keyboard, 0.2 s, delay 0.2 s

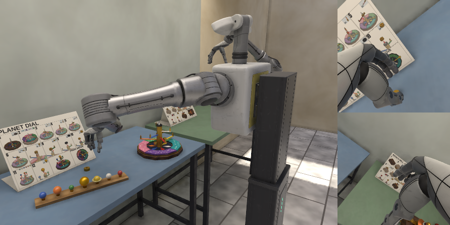R 336 90 1670, 0 100 0, -80 0 60, 104, tips 9 -10 133, 25 112 135, 7 113 135, -11 113 131. L -393 501 1158, -1 100 1, 79 2 -61, 42, tips 14 -21 134, 26 -80 135, 7 -80 135, -11 -44 71. Base. Camera 611, 0 26 97, 100 1 0

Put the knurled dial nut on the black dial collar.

L> a11 f17 s7
